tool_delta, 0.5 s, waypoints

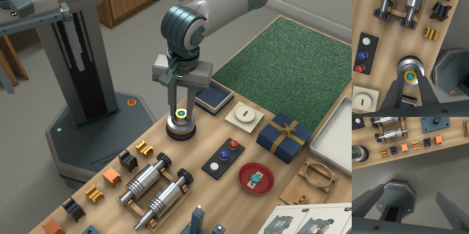R -259 430 451, 0 100 0, -89 0 -47, 128. L 16 621 511, 0 100 0, -97 0 25, 31. Base. Camera 698, 0 78 62, 100 0 0

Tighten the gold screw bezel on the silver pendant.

R500500500 L500500490500500501515 B500500500
